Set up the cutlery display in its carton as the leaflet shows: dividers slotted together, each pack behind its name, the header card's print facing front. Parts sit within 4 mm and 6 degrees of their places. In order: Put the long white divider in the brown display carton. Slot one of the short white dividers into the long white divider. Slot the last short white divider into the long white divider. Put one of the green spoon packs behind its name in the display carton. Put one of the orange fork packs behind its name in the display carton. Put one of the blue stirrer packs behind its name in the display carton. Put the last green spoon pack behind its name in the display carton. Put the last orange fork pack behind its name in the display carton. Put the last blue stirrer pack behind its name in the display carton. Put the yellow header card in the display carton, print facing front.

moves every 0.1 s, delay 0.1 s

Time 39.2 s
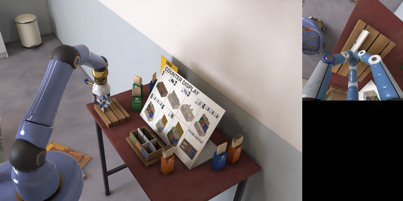C538 R441737546496600507585500552000t500492646i505505646m495505646e428631475

R500475500
R500474500
R500480500
R500488500
hold
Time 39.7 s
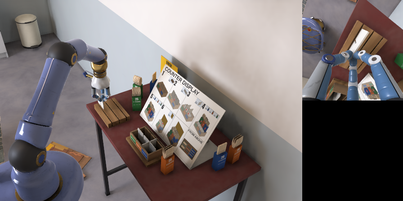C538 R441727546496600507585500552000t500492646i505505646m495505646e426627472

R500498500
hold
hold
R504499496500502500500
R508498491500505500500
R515496483500510500500
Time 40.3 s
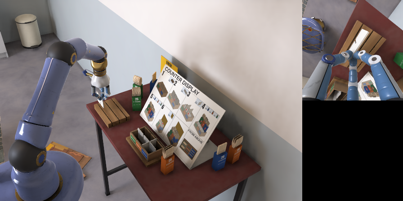C538 R441726546496600507586500551000t500492646i505505646m495505646e426626471

R520494476499515500500
R525492471499519500500
R527491469499523500500
R526491469499524500500
R524491471499524500500
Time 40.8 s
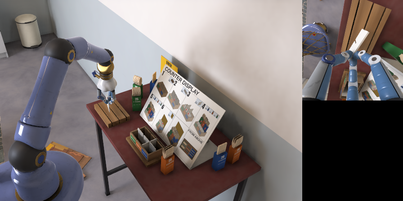C538 R452722533498600508597500525000t500492646i505505646m495505646e427619463

R524492473499524500500
R523493473499525500500
R523494473499525500500
R522494474499525500500
R522494474499524499500
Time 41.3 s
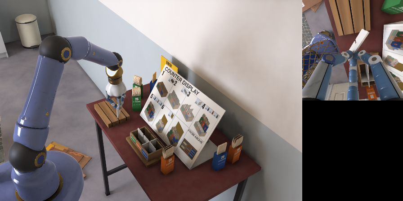C538 R465719519501600507598501481000t500492646i505505646m495505646e427614456

R522496473499524499500
R523497473500524499500
R523498472500524500500
R524500471500525499500
R525502470500524499500
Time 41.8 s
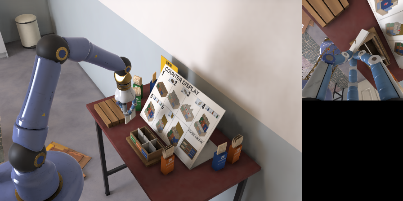C538 R476717505504600506580500441000t500492646i505505646m495505646e427611451

R523505472500521499500
R521508474500518499500
R515508481500513500500
R509507488500508500500
R504504495
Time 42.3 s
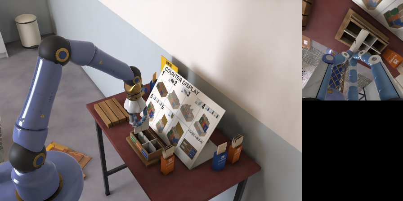C538 R487719492507600505556500417000t500492646i505505646m495505646e430610449

hold
hold
hold
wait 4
R500503501501500499500
R501505501
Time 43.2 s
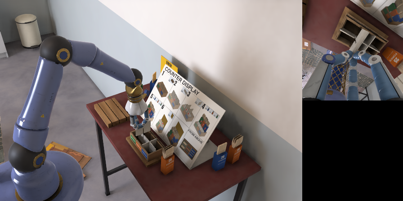C538 R489721490507600505552500415000t500492646i505505646m495505646e430611449

R501506501501500499500
R501506501
R500507500
R500507500
R500507500
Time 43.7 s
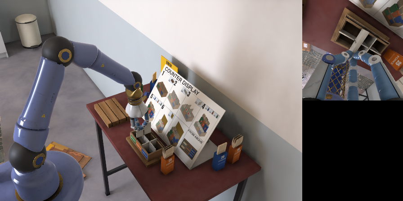C538 R489724490508599506552501415000t500492646i505505646m495505646e431612450

R499506500
R500507499
R500506499
R500504500
hold
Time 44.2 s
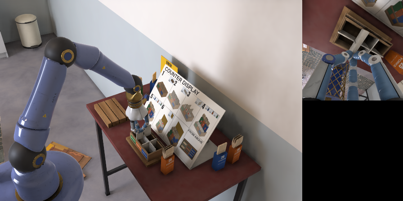C538 R489727490508599506552501415000t500492646i505505646m495505646e433613451

R500500500
hold
R500501500
R500508500
R500517500
R500521500
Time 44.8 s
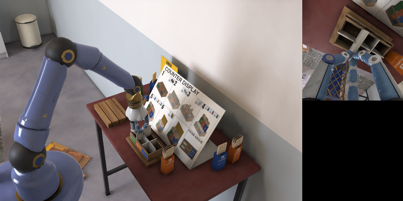C538 R489728490509599506552501415000t500492646i505505646m495505646e433614452

R500520500
R500514500
R500509500
R500504500
hold
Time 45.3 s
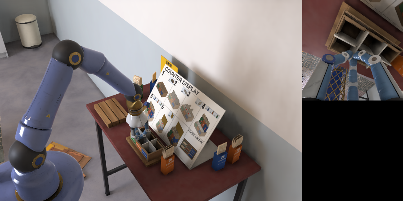C538 R489738490508599506552501415000t500492646i505505646m495505646e437617455

hold
hold
Rt500496497i503500500m495501501
Rt500491498i505501501
Rt500491498
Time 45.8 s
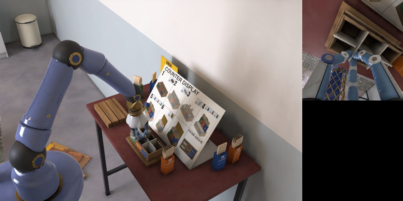C538 R489738490509599506552501415002t500490645i506505646m493505646e437617455

Rt500490497i505500500m497500500
Rt500490501i506499500m495500500
Rt500494503i507499500m494499501
Rt500498503i507498500m492499501
Rt500501501i506498501m492498502
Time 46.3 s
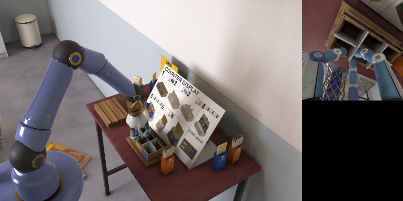C538 R489738490509599506552501415016t500476646i511506646m490506646e437617455

Ri504497502m493498503
Ri502497502m495497503
Ri499496501m497497502
Ri498496501m498498502
R499501501i498498501m499499502
R499495499i500499500m499500500
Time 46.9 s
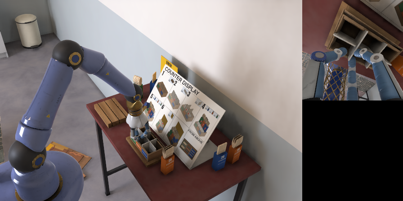C538 R489738490509599506552501415015t500477646i511505648m489505647e437617455

R500489499500499500500t500499500i501501499m499501499
R500483500501496500500t500498500i502501498m498501499
R500479504502491500500t500497500i503502499
R499477510504484500500t500493500i510506500m491506500
R499477516505478499500t500488501i515510500m485510500
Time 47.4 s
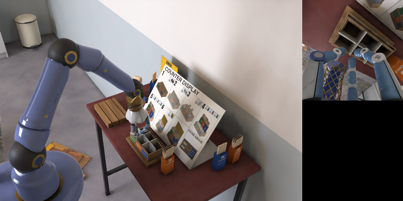C538 R489730491508599509560502420019t500475646i513506646m487506647e435614452

R499479519506474498500t500484501i518511500m482512500
R498481521506473498500t500486500i515509500m485510500
R498483521507472497500t500493500
R498485521507472496500t500499500
R498487521507473495500t500503500m498501500
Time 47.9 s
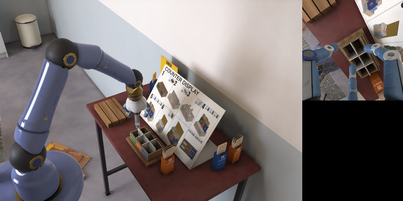C538 R488721501506598521588505452062t500457647i532518647m468519647e436611445

R499489521507473495500t500504500i501501500
R499490521508473494500e512501490
R499491521508473493500e512502490
R499492521508473492500
R498494522508474491500
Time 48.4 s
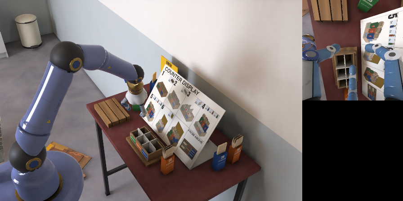C538 R487714513502593536600496505062t500461647i534519647m466519647e440611440

R498496521508474491500
R498496521509474490500
R499497522509475489500
R499498522509475488500
R498499523509475488500
